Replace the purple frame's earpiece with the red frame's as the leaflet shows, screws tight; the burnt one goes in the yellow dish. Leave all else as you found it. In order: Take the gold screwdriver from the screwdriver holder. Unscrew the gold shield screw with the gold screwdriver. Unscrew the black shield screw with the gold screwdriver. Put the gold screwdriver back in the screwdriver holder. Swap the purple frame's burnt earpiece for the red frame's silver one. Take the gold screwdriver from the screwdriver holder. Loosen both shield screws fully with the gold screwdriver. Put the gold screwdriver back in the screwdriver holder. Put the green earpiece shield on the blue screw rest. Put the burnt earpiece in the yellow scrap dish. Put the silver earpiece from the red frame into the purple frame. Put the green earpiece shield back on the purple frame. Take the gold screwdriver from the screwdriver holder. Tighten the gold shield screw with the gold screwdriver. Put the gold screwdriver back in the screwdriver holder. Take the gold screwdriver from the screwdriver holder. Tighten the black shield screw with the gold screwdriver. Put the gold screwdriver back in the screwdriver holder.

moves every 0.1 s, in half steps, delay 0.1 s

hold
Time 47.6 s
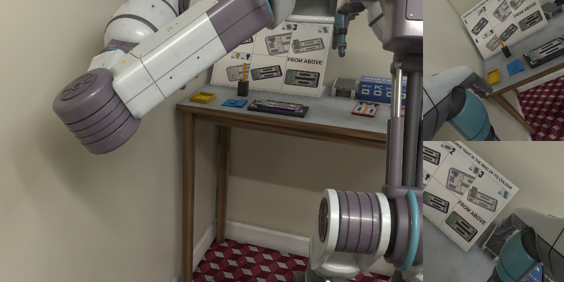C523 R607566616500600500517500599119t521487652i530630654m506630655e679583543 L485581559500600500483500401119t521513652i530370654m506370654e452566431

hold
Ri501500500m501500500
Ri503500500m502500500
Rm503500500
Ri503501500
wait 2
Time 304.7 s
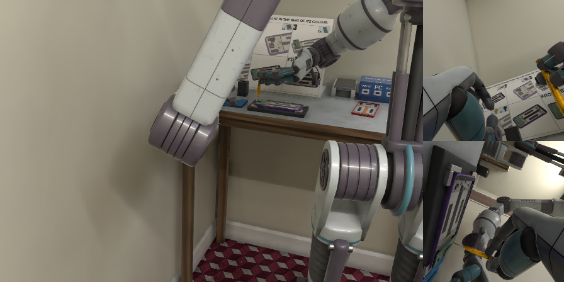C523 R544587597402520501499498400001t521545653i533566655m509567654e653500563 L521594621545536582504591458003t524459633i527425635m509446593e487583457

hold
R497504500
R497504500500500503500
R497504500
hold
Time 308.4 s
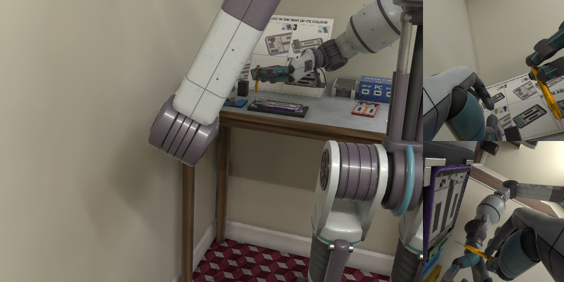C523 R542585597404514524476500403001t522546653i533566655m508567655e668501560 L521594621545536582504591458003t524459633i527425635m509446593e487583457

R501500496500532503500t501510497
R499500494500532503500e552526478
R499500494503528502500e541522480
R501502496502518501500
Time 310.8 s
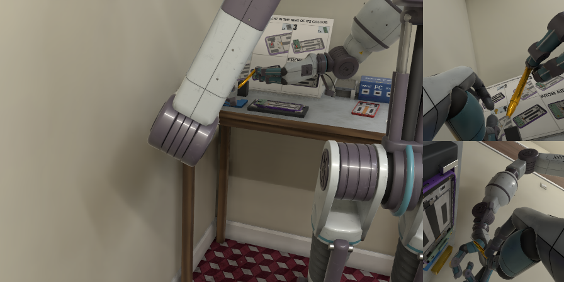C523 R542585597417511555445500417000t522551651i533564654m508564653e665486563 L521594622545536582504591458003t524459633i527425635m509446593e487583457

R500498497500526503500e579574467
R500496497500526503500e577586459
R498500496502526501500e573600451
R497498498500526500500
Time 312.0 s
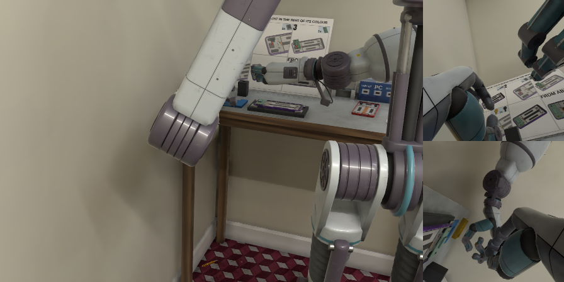C523 R542583598466510593406500466000t522551651i533564654m508563653e689532541 L521594622545536582504591458003t524459633i527425635m509446593e487583457

R500496500497532500500
R502496501496532499500e465514505
R502492501496534499500
R502494501496534499500
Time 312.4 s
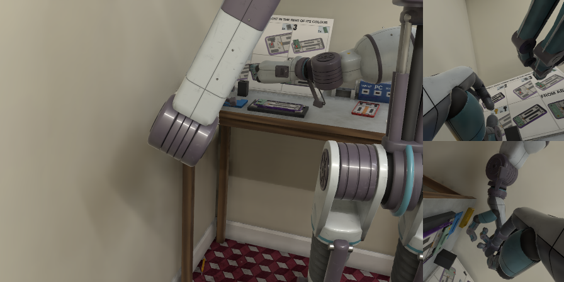C523 R543582598485512598401500485000t522551651i533564654m508563653e684534542 L521594621545536582504591458003t524459633i527425635m509446593e487583457

R503500500496532499500e458526500
R505496503496532499500
R504496505496532499500
R505498506494532501500
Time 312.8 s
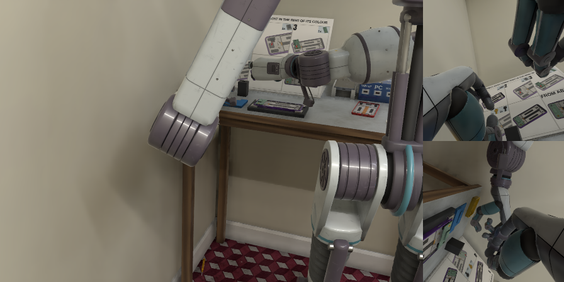C523 R545581599508515598400500509000t522551651i533564654m508563653e676539542 L521594621545536582504591458003t524459633i527425635m509446593e487583457

R505498506494530501500
R508500506493530503500e460522494
R510500510491530503500
R512502514488530504500
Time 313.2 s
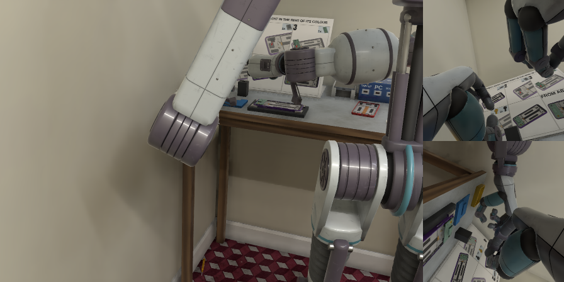C523 R547581600529520593405500530000t522551651i533564654m508563653e668544541 L521594621545536582504591458003t524459633i527425635m509446593e487583457

R515500518487528505500
R516500519487528508500
R518502520486528510500
R518502520483526510500e478512497
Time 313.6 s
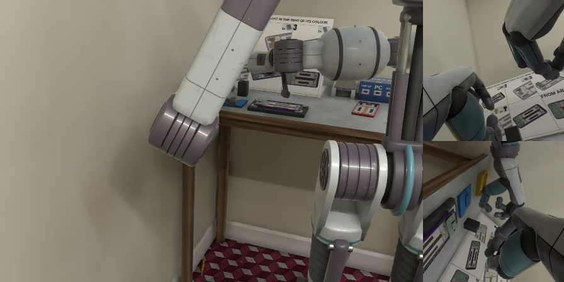C523 R551582603547530583413500549000t522551651i533564654m508563653e661549539 L521594621545536582504591458003t524459633i527425635m509446593e487583457

R518502520483524510500
R511502512490516508500
hold
hold
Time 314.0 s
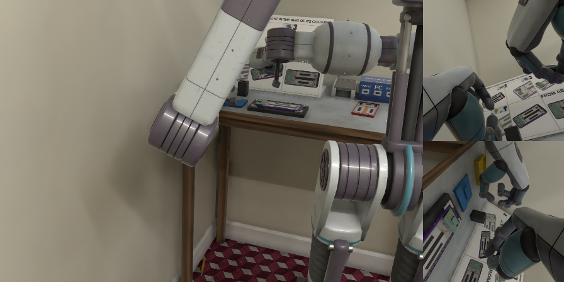C523 R555583606557542570422501563000t522551651i533564654m508563653e657551538 L521594622545536582504591458003t524459633i527425635m509446593e487583457

hold
R509502511493510507500
R520506521486520512500
R524506524484524516500
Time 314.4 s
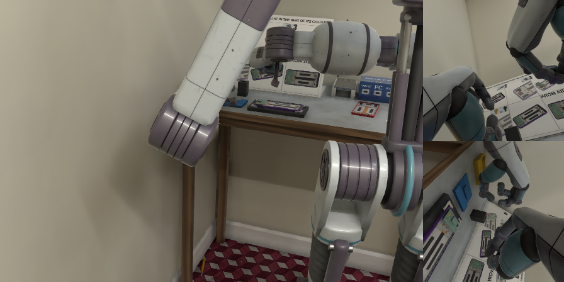C523 R556584607558545568424500565000t522551651i533564654m508563653e657552537 L521594621545536582504591458003t524459633i527425635m509446593e487583457

R523506523483524517500
R522504525485524519500e491504496
R521506522485524519500
R520506521487522518500
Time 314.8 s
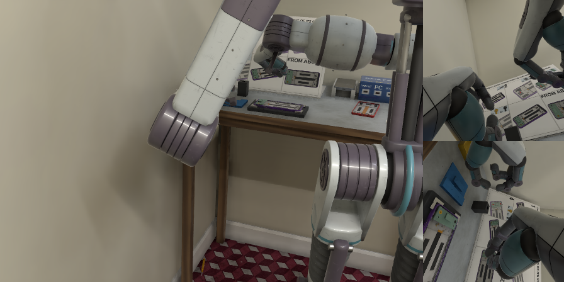C523 R561586612562560550437500578000t522551651i533564654m508563653e654554536 L521594621545536582504591458003t524459633i527425635m509446593e487583457

R519508518487522518500
R517506517489522519500
R517508517489522519500
R519510515491522520500
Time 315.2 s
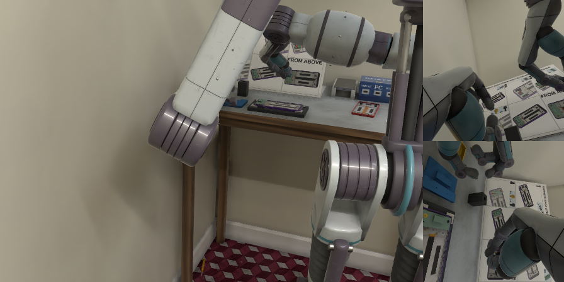C523 R565588615560573533451500587000t522551651i533564654m508563653e652556534 L521594621545536582504591458003t524459633i527425635m509446593e487583457

R520510517492522521500
R520512517492522521500
R519514515491522523500
R517514517493522524500
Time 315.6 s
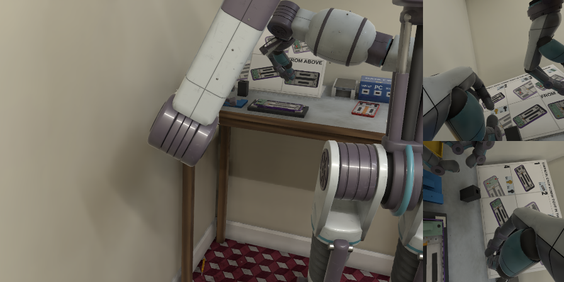C523 R569591618551584518466500594000t522551651i533564654m508563653e651559531 L521594621545536582504591458003t524459633i527425635m509446593e487583457

R519516515496520524500
R517516514497520522500e508512486
R518516513497520522500
R518516510497518525500
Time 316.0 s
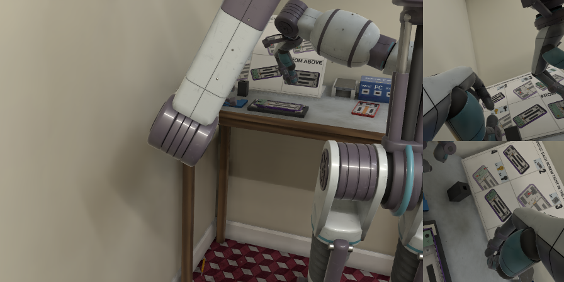C523 R572594621538592507482500598000t522551651i533564654m508563653e651562528 L521594621545536582504591458003t524459633i527425635m509446593e487583457

R516520509498518523500
R515516510500518522500
R511516508500516522500
R511518505501514520500
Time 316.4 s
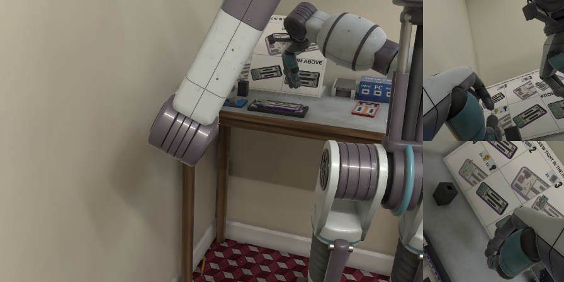C523 R575598623519598500497500600000t522551651i533564654m508563653e652567522 L521594621545536582504591458003t524459633i527425635m509446593e487583457

R509520504500514517500
R508518506501514516500
R507518505501512516500
R505520503502510511500
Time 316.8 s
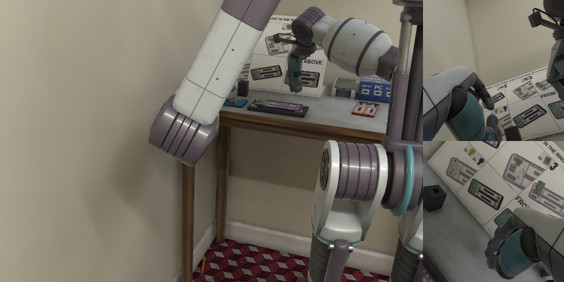C523 R576602624508600499506501600000t522551651i533564654m508563653e652570519 L521594621545536582504591458003t524459633i527425635m509446593e487583457

R503520502502510504500
R500522503501510496500
R499520502499508492500
R499512502500506493500
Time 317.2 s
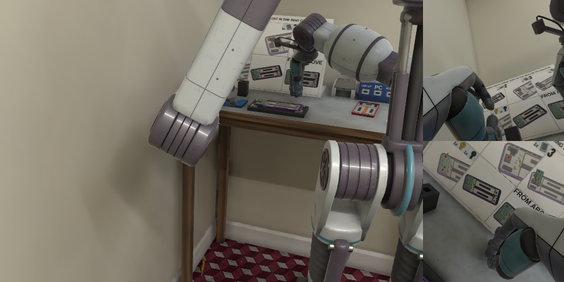C523 R577607624504600499514500599000t522551651i533564654m508563653e651572517 L521594621545536582504591458003t524459633i527425635m509446593e487583457

hold
hold
hold
R494494498501492496500
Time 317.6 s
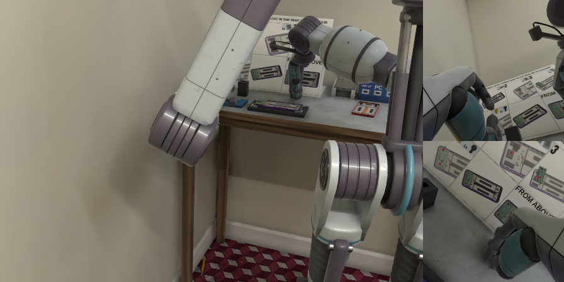C523 R577608625507600499517500599000t522551651i533564654m508563653e649571517 L521594621545536582504591458003t524459633i527425635m509446593e487583457

R485486497500486493500e509490516
R482478495501482491500
R481474492502480490500
R480470493504478488500
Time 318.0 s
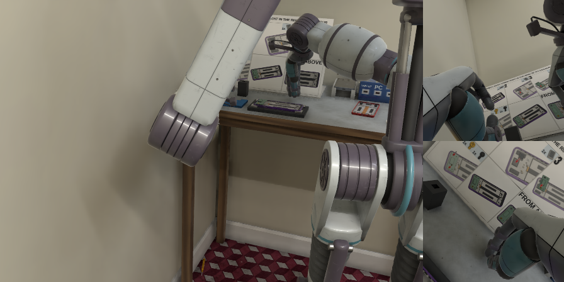C523 R575606624511599500508499600000t522551651i533564654m508563653e651570519 L521594621545536582504591458003t524459633i527425635m509446593e487583457

R477470494502478487500
R476470493502476487500
R476466493502474487500
R475468490503474485500
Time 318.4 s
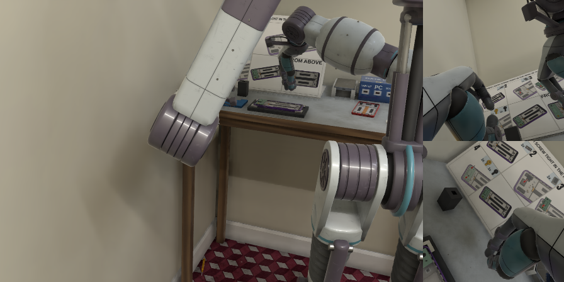C523 R570599623521598506491496599000t522551651i533564654m508563653e651567523 L521594621545536582504591458003t524459633i527425635m509446593e487583457

R474468492503474485500
R474468492502474487500
R476468493502476487500
R477470491502476487500
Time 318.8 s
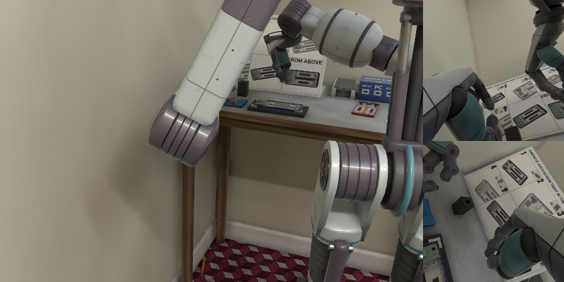C523 R565592621530595513471496596000t522551651i533564654m508563653e652563527 L521594621545536582504591458003t524459633i527425635m509446593e487583457

R478470490502476487500e504474522
R480472491501478488500
R480474493501480488500
R483480493501482491500
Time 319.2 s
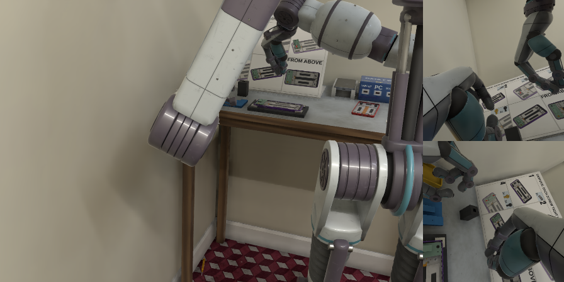C523 R561585619536591521454498589000t522551651i533564654m508563653e652558532 L521594622545536582504591458003t524459633i527425635m509446593e487583457

R486480495501484491500
R492488497
hold
hold
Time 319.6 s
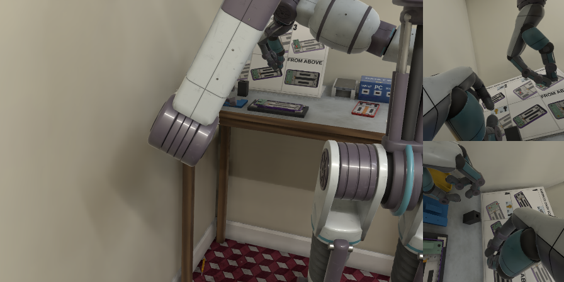C523 R558581618540588526445500583000t522551651i533564654m508563653e652555535 L521594622545536582504591458003t524459633i527425635m509446593e487583457

hold
R509498484498502503500
R516498467497506505500
R523500457497510505500
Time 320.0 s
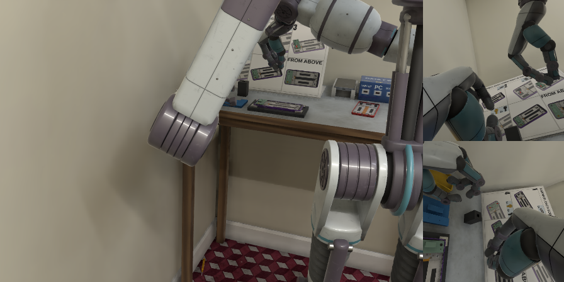C523 R559581616538589524446501584000t522551651i533564654m508563653e653556534 L521594622545536582504591458003t524459633i527425635m509446593e487583457

R523500453495510507500
R525502447494510508500
R526504445494512508500e527524472
R526504442497514508500
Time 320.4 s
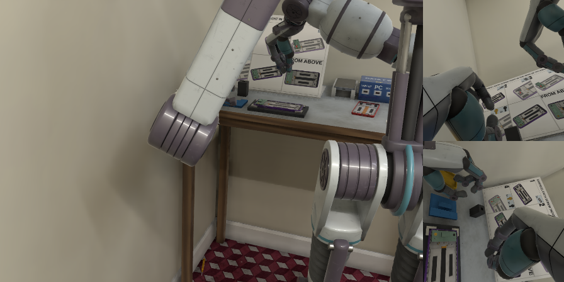C523 R564581605534592519452500588000t522551651i533564654m508563653e658561528 L521594621545536582504591458003t524459633i527425635m509446593e487583457

R527504441494514508500
R526506435494514508500
R527506433494514508500
R526506435496514509500
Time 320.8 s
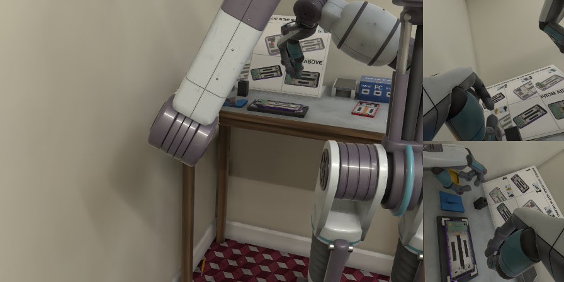C523 R569582591530595513461500592000t522551651i533564654m508563653e663567520 L521594622545536582504591458003t524459633i527425635m509446593e487583457

R526506435495514511500e523526457
R526512435495516511500
R525514437496516509500
R522516437496514509500
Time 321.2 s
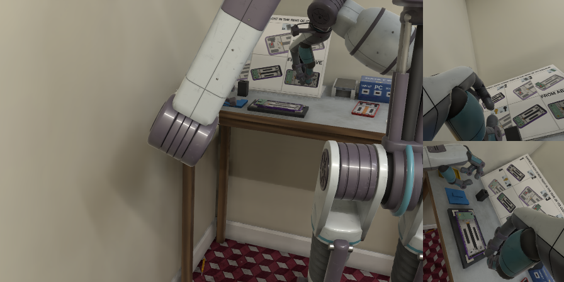C523 R575584577522597507472499596000t522551651i533564654m508563653e669574510 L521594622545536582504591458003t524459633i527425635m509446593e487583457

R522518437496514509500
R521522442496514509500
R519522445498514510500e521520446
R517522448498512510500
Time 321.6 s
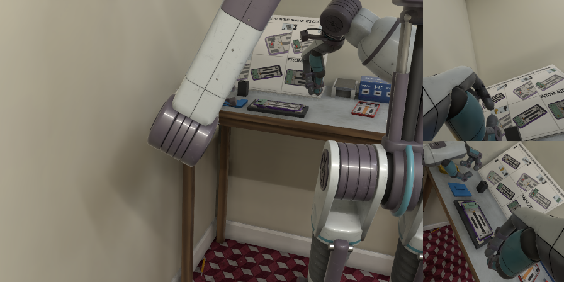C523 R579588564515599503481500598000t522551651i533564654m508563653e673580497 L521594621545536582504591458003t524459633i527425635m509446593e487583457

R513520450497512508500
R512520455497510508500
R512518462498508506500
R508510479499506504500
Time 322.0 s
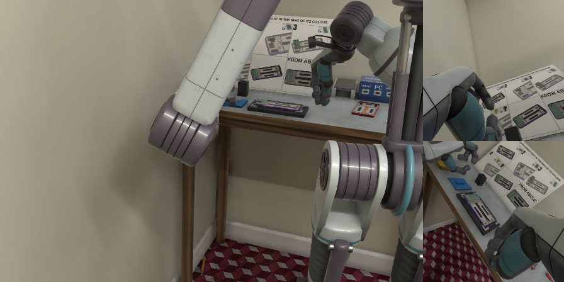C523 R582592554507600501490500599000t522551651i533564654m508563653e678584484 L521594622545536582504591458003t524459633i527425635m509446593e487583457

R502500501500500500500
hold
hold
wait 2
R500496503 L500498483
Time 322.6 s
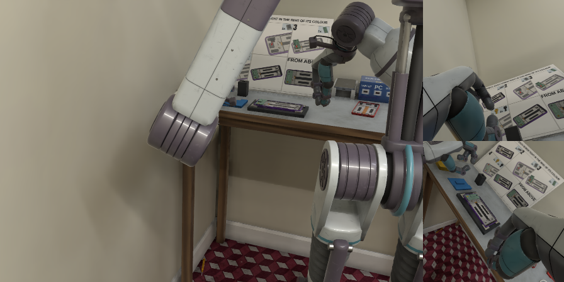C523 R582592554507600501490500599000t522551651i533564654m508563653e677584484 L521594622545536582504591458003t524459633i527425635m509446593e487583457

R501492506500500497500 L498496464
R500486507501500496500 L495496455
R497484508501500496500 L492496453
R496484509501500496500 L491496450500500500500
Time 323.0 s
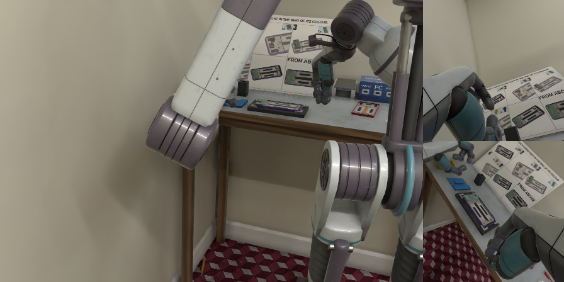C523 R582591555509600501490500599000t522551651i533564654m508563653e676584486 L520593615545536582504591458003t524459633i527425635m509446593e486582451

R498484510500500493500 L494496449
R500484510 L493498447499500502500
R500484510501500496500 L492500445497500500500
R499484509501500496500 L491500443497500500500
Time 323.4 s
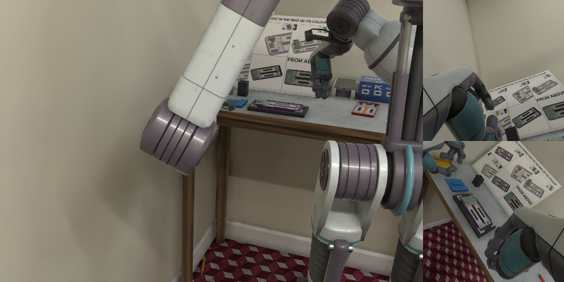C523 R582587557513599501490500599000t522551651i533564654m508563653e674583490 L519593604544537582504590457003t524459633i527425635m509446593e485580440

R497484508501500496500 L492500441
R499486509501500496500 L491500440499500502500
R500488507501500496500 L492502441496500502500
L497510442492498504500
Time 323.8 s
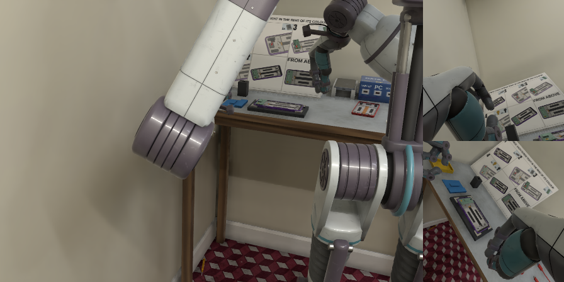C523 R581584559516599502490500599000t522551651i533564654m508563653e671582494 L517593591544539581503590456003t524459633i527425635m509446593e484576427

L502520441491498506500
R500500500 L506530439490498508500
L508538440486496510500
L508544442483496510500
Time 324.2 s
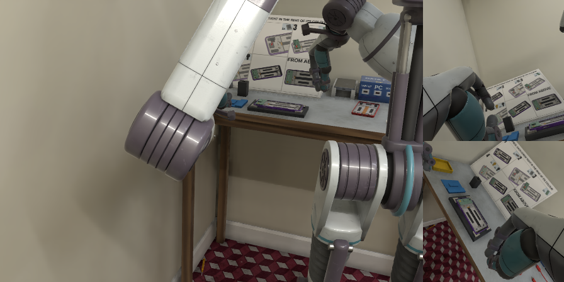C523 R582583559517599502490500599000t522551651i533564654m508563653e671581495 L517597578540546579500587450003t524459633i527425635m509446593e484570415

L509544445482496512500
L511544446482496512500
L512542448485496511500
L512540448486496510500
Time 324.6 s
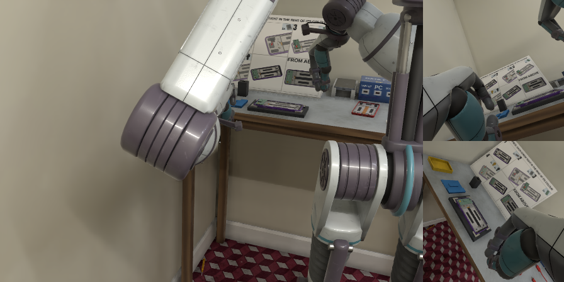C523 R581583559517599502490500599000t522551651i533564654m508563653e671581495 L518607566533559574495579439003t524459633i527425635m509446593e485564404

L514536449484496509500
L514536451483498510500
L513538453485498511500
L515538454486496510500
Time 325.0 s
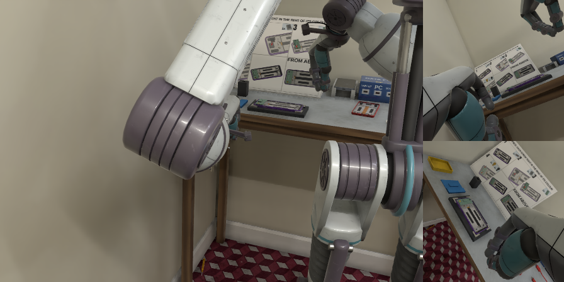C523 R582583559517599502490500599000t522551651i533564654m508563653e671581495 L521616555527569567491571430003t524459633i527425635m509446593e487560396

L518538457486496510500
L517538458484496509500
L516536460484496509500
L515536464486498510500
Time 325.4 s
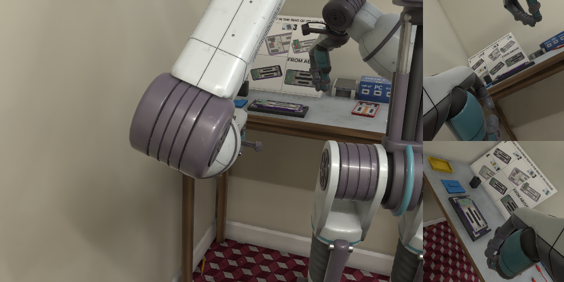C523 R582583559517599502490500599000t522551651i533564654m508563653e671581495 L524625545519578560488563423003t524459633i527425635m509446593e491557389

L517536465487498508500
L516534467487496508500
L516532470487496508500
L516532474490498508500
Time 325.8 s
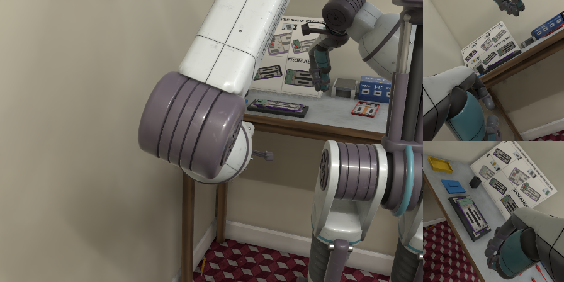C523 R581583559517599502490500599000t522551651i533564654m508563653e671581495 L527633537513584553487554417003t524459633i527425635m509446593e494555385

L513530478491498506500
L508518486
L503504495497500500500
L500500500
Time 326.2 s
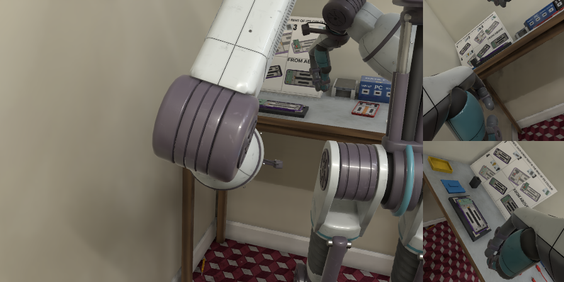C523 R582583559517599502490500599000t522551651i533564654m508563653e671581495 L530638532508588548486548414003t524459633i527425635m509446593e498555384

hold
hold
B499503500
B498508500
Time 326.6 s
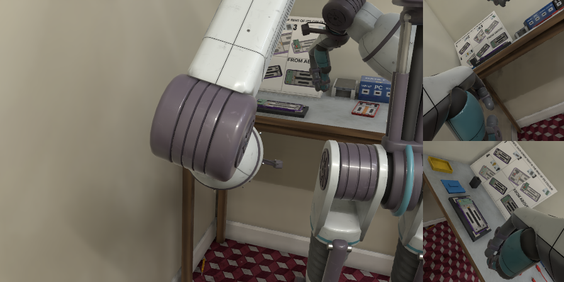C523 R581583559517599502490500599000t522551651i533564654m508563653e671581495 L530639532508588547486548413003t524459633i527425635m509446593e497555384

B497514500
B496520501
B495525501
B494529500
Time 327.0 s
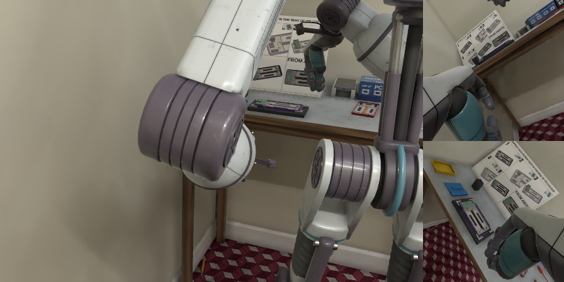C523 R576583559516599502490500599000t522551651i533564654m508563653e665581495 L524638532508588547486548413003t524459633i527425635m509446593e492555383

B494532500
B493534500
B492535501
B492536501
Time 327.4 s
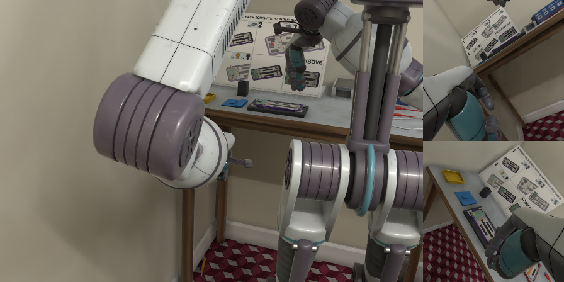C523 R562583558517599502490500599000t522551651i533564654m508563653e651581494 L510638531508588547486548413003t524459633i527425635m509446593e478555383

B493535500
B493534500
B494531500
B494528501
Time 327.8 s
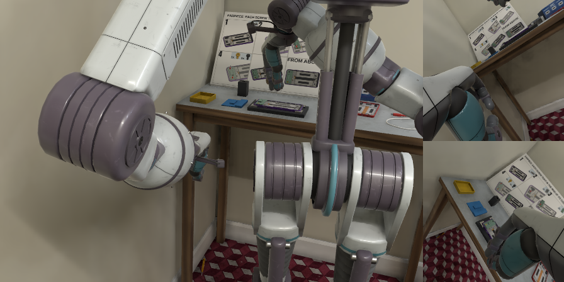C523 R546583557517599502489500599000t522551651i533564654m508563653e636581494 L495638530508588547486548413003t524459633i527425635m509446593e463555382

B495523500
B496519500
B497514500
B498508501
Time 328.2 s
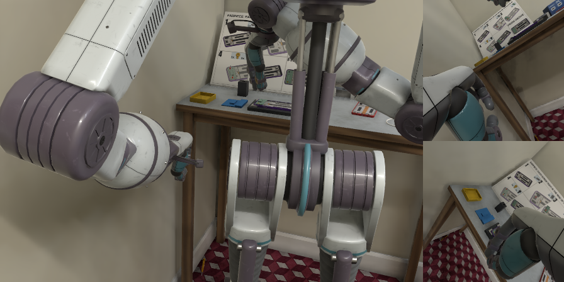C523 R535583557517599502489500599000t522551651i533564654m508563653e625581493 L484639530509588547486548413003t524459633i527425635m509446593e452555382

hold
hold
hold
hold
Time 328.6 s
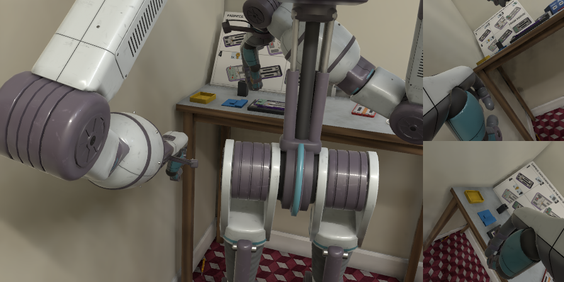C523 R533583557517599502489500599000t522551651i533564654m508563653e623581493 L482638530508588547486548413003t524459633i527425635m509446593e450555381

hold
hold
R500506497 L500506497
R501516496497500500500e500516497 L500514493497500500500e504500501
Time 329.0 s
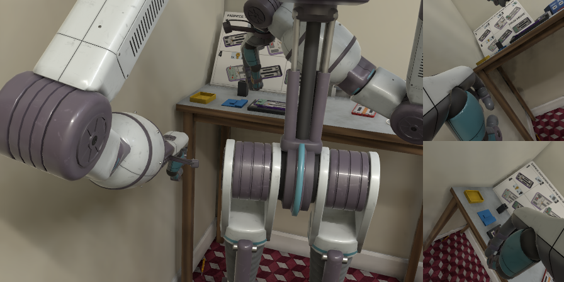C523 R533583557517599502489500599000t522551651i533564654m508563653e623581493 L482639530508588547486548413003t524459633i527425635m509446593e450555381

R501528496e496530499 L500524490e509502501
R500538497e494546501 L499534492e512506504
R498538499500500500500e492552504 L498536499500500500500e515516506
R500546497e493558503 L500546497e516524509
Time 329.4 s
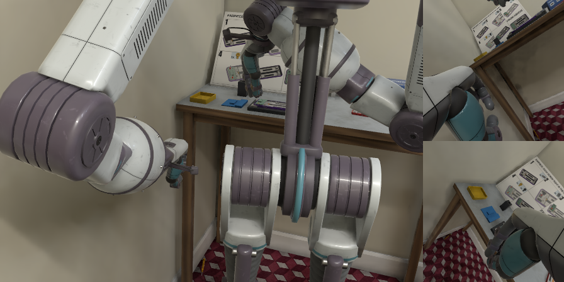C523 R533590556516599500489502599000t522551651i533564654m508563653e622590492 L481645527508589545486546412003t524459633i527425635m509446593e452556382

R500550500e494560501 L502550501e518532510
R499552502e494560501 L500550503e516534509
R499546502e493558503 L500546503e511534508
R502542501e492556504 L499544502e508534506
